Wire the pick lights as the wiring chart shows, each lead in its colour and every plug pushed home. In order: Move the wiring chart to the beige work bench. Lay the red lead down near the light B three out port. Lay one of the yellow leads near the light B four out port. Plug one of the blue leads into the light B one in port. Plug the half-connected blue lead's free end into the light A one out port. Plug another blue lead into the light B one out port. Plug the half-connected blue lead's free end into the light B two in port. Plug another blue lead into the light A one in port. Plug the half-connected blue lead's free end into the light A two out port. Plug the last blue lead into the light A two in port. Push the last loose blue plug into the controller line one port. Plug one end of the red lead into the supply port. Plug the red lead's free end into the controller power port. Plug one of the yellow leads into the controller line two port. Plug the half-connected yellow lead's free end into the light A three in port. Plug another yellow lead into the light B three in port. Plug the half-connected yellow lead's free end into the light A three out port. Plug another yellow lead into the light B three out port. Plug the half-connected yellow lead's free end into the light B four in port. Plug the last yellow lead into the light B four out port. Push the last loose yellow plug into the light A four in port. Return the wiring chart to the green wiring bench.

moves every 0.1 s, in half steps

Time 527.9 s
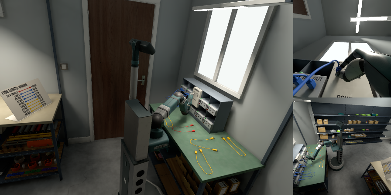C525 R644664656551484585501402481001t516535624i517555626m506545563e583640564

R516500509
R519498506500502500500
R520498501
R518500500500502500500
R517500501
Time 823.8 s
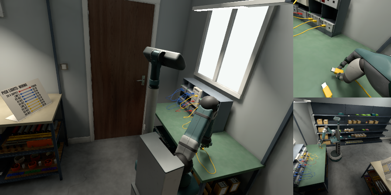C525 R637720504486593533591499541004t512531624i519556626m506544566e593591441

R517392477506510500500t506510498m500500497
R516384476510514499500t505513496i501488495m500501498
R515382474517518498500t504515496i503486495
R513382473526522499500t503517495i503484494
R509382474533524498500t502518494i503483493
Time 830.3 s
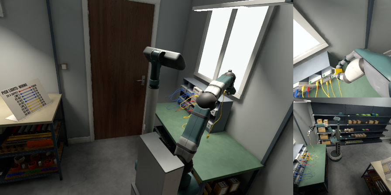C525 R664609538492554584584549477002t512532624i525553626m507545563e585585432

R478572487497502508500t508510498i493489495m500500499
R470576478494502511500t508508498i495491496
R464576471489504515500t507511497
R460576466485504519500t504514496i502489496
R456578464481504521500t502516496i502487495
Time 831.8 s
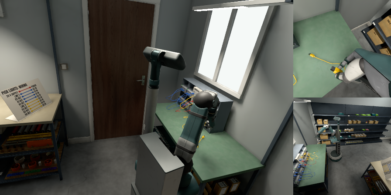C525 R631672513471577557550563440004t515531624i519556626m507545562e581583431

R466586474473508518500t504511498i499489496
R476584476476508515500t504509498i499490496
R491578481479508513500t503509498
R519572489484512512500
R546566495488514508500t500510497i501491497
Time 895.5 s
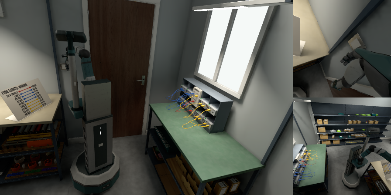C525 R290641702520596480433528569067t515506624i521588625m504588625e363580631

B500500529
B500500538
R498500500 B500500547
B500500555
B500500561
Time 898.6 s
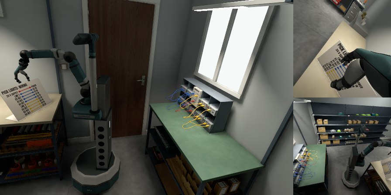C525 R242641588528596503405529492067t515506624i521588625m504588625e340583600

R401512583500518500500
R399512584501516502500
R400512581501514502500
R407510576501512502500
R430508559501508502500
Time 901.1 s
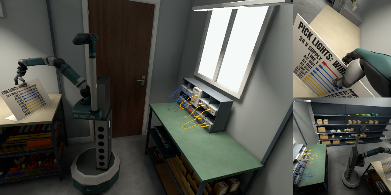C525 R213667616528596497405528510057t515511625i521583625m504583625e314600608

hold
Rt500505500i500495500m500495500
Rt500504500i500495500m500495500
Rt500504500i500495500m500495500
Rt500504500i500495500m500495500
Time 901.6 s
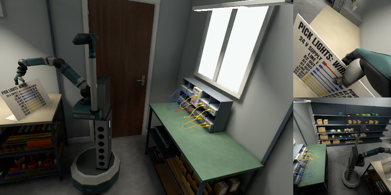C525 R213667616528596497405528510041t515518625i521574626m504574625e314600608

Rt500504500i500495500m500495500
Rt500505500i500494500m500495500
Rt500505500i500494500m500495500
Rt500505500i500494500m500495500
Rt500505500i500494500m500495500
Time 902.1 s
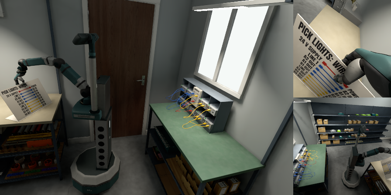C525 R213667616528596497405528510027t515524625i521566626m504566625e314600608

Rt500505500i500494500m500495500
Rt500505500i500494500m500495500
Rt500506500i500494500m500495500
Rt500505500i500494500m500495500
Rt500506500m500495500
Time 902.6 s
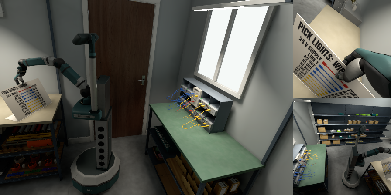C525 R213667616528596497405528510011t516532625i521557626m504559625e314600608

Rt500506500i500499500m500495500
Rt500506500m500495500
Rt500506500m500495500
Rt500506499i500500499m500499499
Rt500504498i500495498m500498498
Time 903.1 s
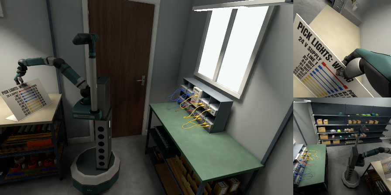C525 R213668616528596497405528510001t516540625i521557625m504555626e314600608

Rt501517493i499486495m500493496
Rt503530485i498478490m501488494
Rt505535480i498475488m501486493
hold
R500496500t504535480i497476487
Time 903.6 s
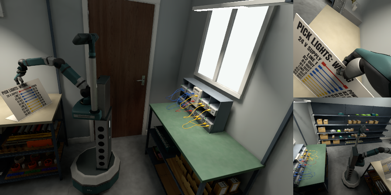C525 R213668616528596497405528510000t516542624i521554625m506553625e314600608

R500488500t504534480
R500476500
R501466502
R505458502
R520454506500502500500
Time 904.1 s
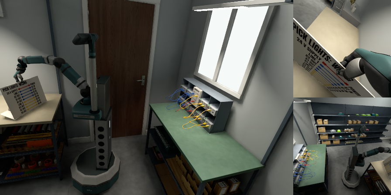C525 R214660617528596497405528510000t516541624i522553625m506553625e315599608

R535452509
R548456505499502498500
R555466502499502498500
R561478495
R569486489
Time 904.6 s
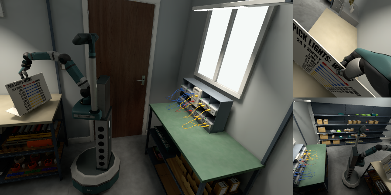C525 R228651617528596497405528512000t516541624i522552625m506553625e328589608

R575494482
R576498479499498498500
R578498479499496498500
R578498479
R575498478499496498500
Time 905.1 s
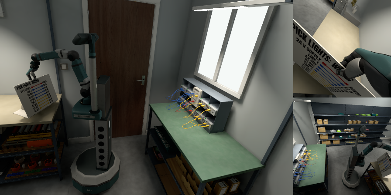C525 R248651612528596497405528510000t516541624i522552625m506553625e348580604

R570500480
R558500483499498498500
R544498487499498498500t505535480i497478488
R529498491
R515498495
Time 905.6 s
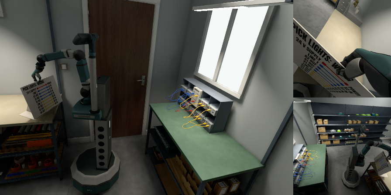C525 R262651608528596498404528508000t516541624i522552625m506553625e362577603

R505498498
hold
hold
B500500499
B500500493
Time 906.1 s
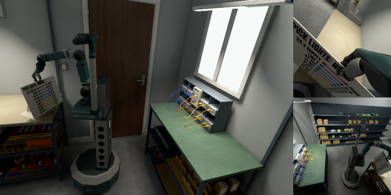C525 R263651608529596498405529508000t516541624i522553625m506553625e363577603

B500500480
B500500466
R499498503 B500500453
B500500443
R501498502 B500500434
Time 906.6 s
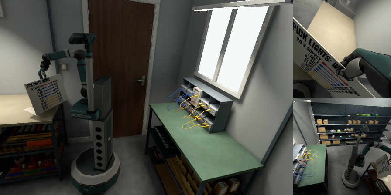C525 R265651625528596494407529522000t516541624i522553625m506553625e363577606

B500500429
R501498502 B500500427
B500500427
B500500431
B500500437
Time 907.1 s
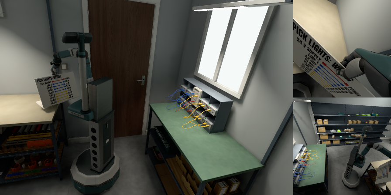C525 R277651660525596486417529548000t516541624i522553625m506553625e365577613

Rt506535480 B500500446
B500500457
B500500470
R498498499 B501500484
R498498496 B498500495
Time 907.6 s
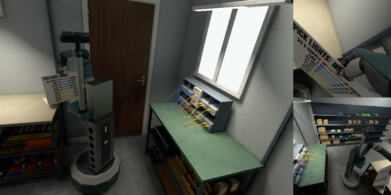C525 R285651673523596483424529558000t517541624i522553625m506552625e367577616

B491500501
B481500502
B472500501
B463500501
B454500501
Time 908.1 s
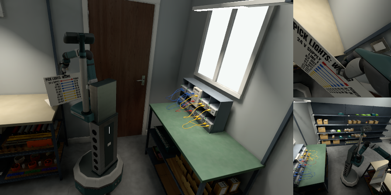C525 R297652666523596483423529558000t517541624i522553625m506552625e377577610

R503498499 B447500501
B442500501
B437500501
B433500500
B432500500
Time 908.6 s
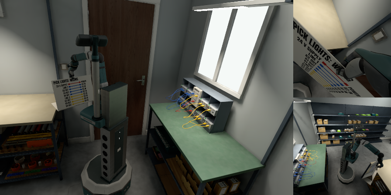C525 R326651648523596483423529557000t517541624i522553625m506552625e405577593

B432500500
B433500500
B436500500
B440500500
B446500500
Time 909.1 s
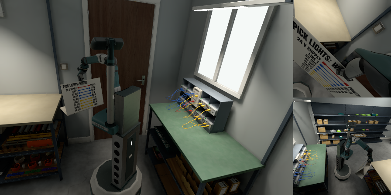C525 R356651630523596483423529557000t517541624i522553625m506552625e435577574

B453500500
B461500500
B470500500
B479500500
B489500500
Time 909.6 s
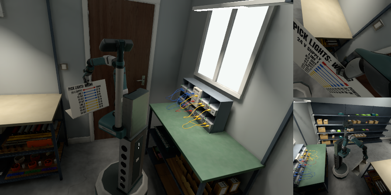C525 R371651621523596483423529557000t517541624i522553625m506552625e452577564

B497500499
B501500495
B501500489
B500500483
B500500479
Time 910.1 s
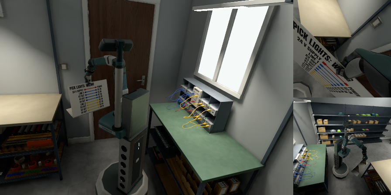C525 R373651624522596482425529560000t517541624i522553625m506552625e453577564

B500500474
B500500469
R502498501 B500500464
B500500459
B500500455
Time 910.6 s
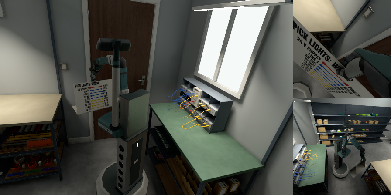C525 R383651636520596480433529568000t517541624i522553625m506552625e455577567

B500500451
B500500446
B500500442
R502498501 B500500439
B500500435
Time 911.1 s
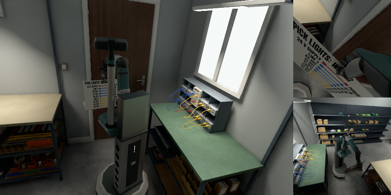C525 R405651654515596475451529582000t517541624i522553625m506552625e459577570

B500500431
B500500428
B500500426
B500500424
B500500421
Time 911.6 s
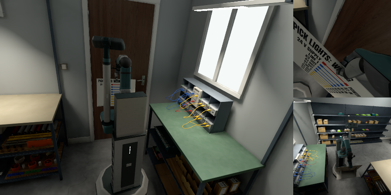C525 R437651669508596472476529593000t517541624i522553625m506552625e465577573

R502498502 B500500419
B500500417
B500500416
B500500415
B500500414
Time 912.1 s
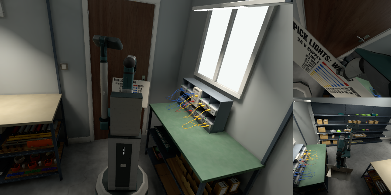C525 R477651675498596471506529596000t517541624i522553625m506552625e473577575

B500500414
B500500414
B500500414
B500500415
B500500416
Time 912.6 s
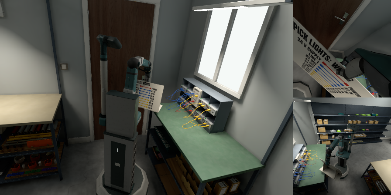C525 R513651669490596473534529590000t517541624i522553625m506552625e481577574

B500500417
B500500419
B500500421
B500500423
B501500426
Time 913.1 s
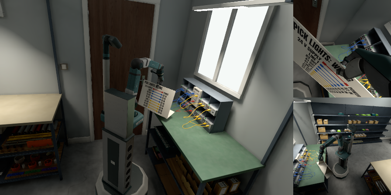C525 R550651649482596478561529574000t517541624i522553625m506552625e488577570

B501500428
B500500432
R498498499 B499500435
B500500438
B500500442
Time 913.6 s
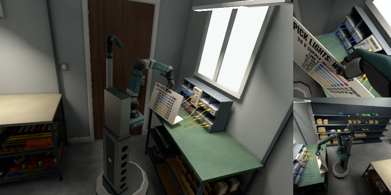C525 R572651627477596483578529556000t517541624i522553625m506552625e493577566

B500500446
R500498500 B500500451
B500500455
B500500460
B500500465
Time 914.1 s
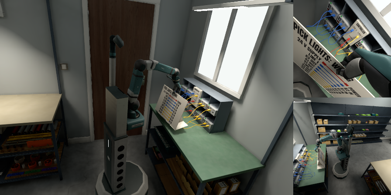C525 R584651610474596487586529543000t517541624i522553625m506552625e496577562

B500500470
B500500474
B500500479
B500500485
R498498502 B500500490
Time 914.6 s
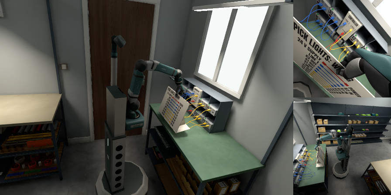C525 R589651599473596490589529535000t517541624i522553625m506552625e497577560

hold
hold
hold
R524510499498502504500 B500500500
R550522496498506508500
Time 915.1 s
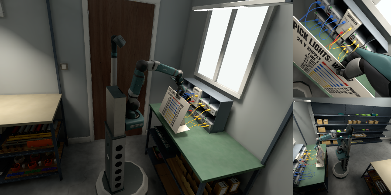C525 R592653599471595489589531533000t517541624i522553625m506552625e499577561

R566534494496508510500
R568536490496506510500
R564528494498506508500
R560520502498504506500
R556514508
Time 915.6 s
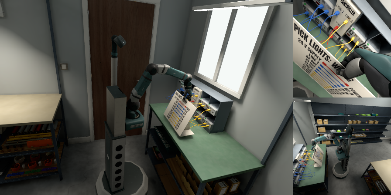C525 R608660598463592489588539528000t517541624i522553625m506552625e520583566

R552510512
R550506514
R548506514
R542506511
R534504509
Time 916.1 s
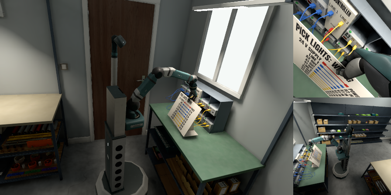C525 R621663601463592488588539528000t517541624i522553625m506552625e532591570

R526504509
R524504509
R526504509
R526504507
R524506507i497477487m499489494
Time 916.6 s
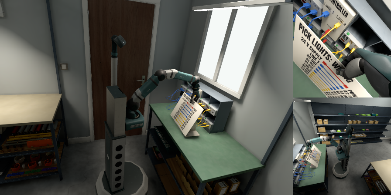C525 R629665603463592488588539527000t517541624i522553625m506552625e539596572

R522506507
R522508507
R522508507m500491495
R520506507
R516506507
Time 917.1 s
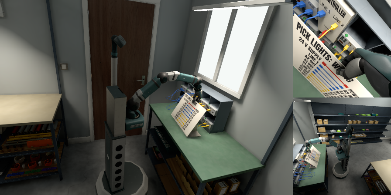C525 R635667605463592488588539528000t517541624i522553625m505552625e545601574

hold
hold
hold
R502504500t502519492i498488495m500495498
Rt499500500i500499500m500499500
Rt500498500i500502500m500502500
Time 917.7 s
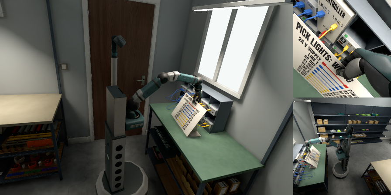C525 R636667606463592488588538528000t516539625i521553625m505552625e546602574

Rt500497500i501504500m500504500
Rt500491500i501511500m500511500
Rt499480499i500520500m500520500
Rt499479498i500516500m500516500
Rt499486499i499510500m500511500
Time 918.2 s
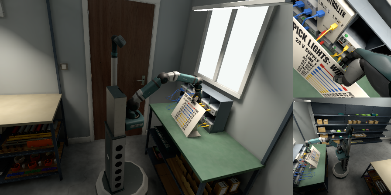C525 R636667606463592488588538528039t516518624i522572625m505572625e546602574

Rt499497500
Rt499503501
R500492500
R502480500500502498500
R504468502502502496500t500501500
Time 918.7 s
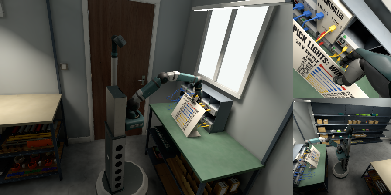C525 R636665606464593489589537527040t515519624i521574625m505574625e545602574

R506460502502500496500
R502454502502500494500
R496448500502500494500
R484442495502500492500
R474436489502500490500
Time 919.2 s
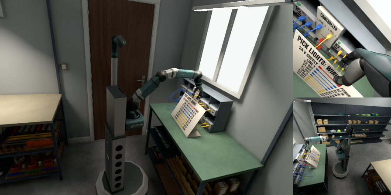C525 R635651606470595491591531528040t515520624i521574625m505574625e541598573

R466438487502500490500
R462442489502500492500
R470458491502500494500
R486480496
hold
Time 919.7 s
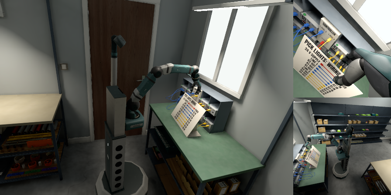C525 R628640603476597493593525528040t515520624i521574625m505574625e530589569

hold
hold
R511502460500508500500
R525506423500514500500
R527506415500516500500m499500500
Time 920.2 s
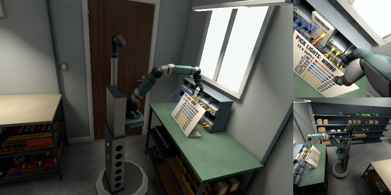C525 R632641593476597494594525522040t515520624i521574625m505574625e531589567

R522504427500514500500
R514502450500510500500
R507502470
R504502486500502500500
hold
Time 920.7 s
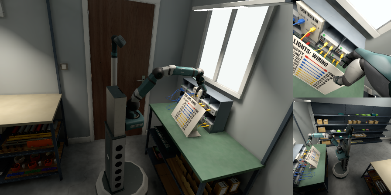C525 R634641584475597496596525515040t515520624i521574625m504574625e533590564

hold
hold
hold
hold
hold
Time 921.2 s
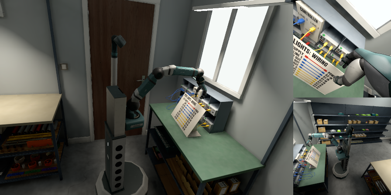C525 R634641584475597496596525515040t515520624i521574625m504574625e533590564

hold
hold
hold
hold
hold
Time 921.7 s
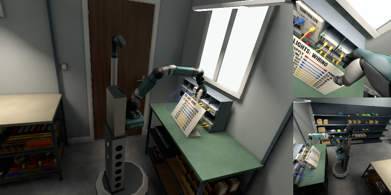C525 R634641584475597496596525515040t515520624i521574625m504574625e533590564

done
